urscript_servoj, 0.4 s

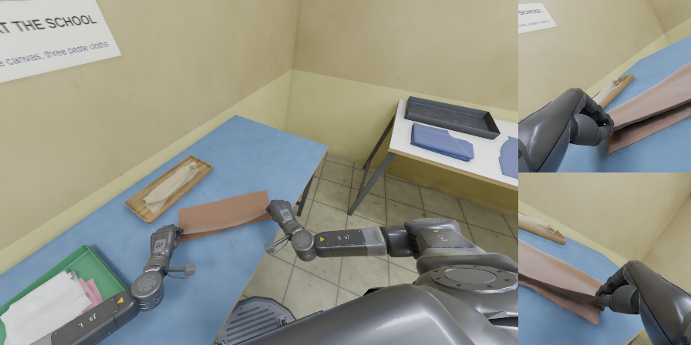R joints 29 50 -83 110 -47 -59 113, 427 -170 43, 58 14 -80, 81 0 59, 0, tips 15 44 125, 22 52 126, 4 49 126, -13 47 122, -28 49 109. L joints 19 50 -70 109 -48 -51 109, 432 182 40, 58 -14 -80, -81 0 -58, 0, tips 14 -39 125, 22 -50 125, 3 -47 126, -13 -47 121, -28 -49 109. Torso joints 381. Base. Camera 68 -22 674, 66 -19 -72, -27 -96 0
servoj([0.4986, 0.8755, -1.4501, 1.9229, -0.8187, -1.0236, 1.9763]) # right
rq_move(255) # right
set_thumb([0.015, 0.044, 0.125]) # right
set_index([0.022, 0.052, 0.126]) # right
set_middle([0.004, 0.049, 0.126]) # right
set_ring([-0.013, 0.047, 0.122]) # right
set_little([-0.028, 0.049, 0.109]) # right
servoj([0.3286, 0.8747, -1.2171, 1.9049, -0.8387, -0.8882, 1.9038]) # left
rq_move(255) # left
set_thumb([0.014, -0.039, 0.125]) # left
set_index([0.022, -0.050, 0.125]) # left
set_middle([0.003, -0.047, 0.126]) # left
set_ring([-0.013, -0.047, 0.121]) # left
set_little([-0.028, -0.049, 0.109]) # left
set_torso([0.381])
set_base([0.000, 0.000, 0.0000])

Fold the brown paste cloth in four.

servoj([0.4758, 0.8716, -1.4565, 1.9214, -0.8480, -1.0373, 1.9895]) # right
rq_move(253) # right
set_thumb([0.016, 0.062, 0.119]) # right
set_index([0.020, 0.040, 0.122]) # right
set_middle([0.004, 0.045, 0.123]) # right
set_little([-0.028, 0.050, 0.109]) # right
servoj([0.3148, 0.8812, -1.2442, 1.9081, -0.8885, -0.9116, 1.9453]) # left
set_thumb([0.016, -0.056, 0.119]) # left
set_index([0.020, -0.039, 0.122]) # left
set_middle([0.004, -0.043, 0.123]) # left
set_ring([-0.013, -0.048, 0.121]) # left
set_torso([0.380])
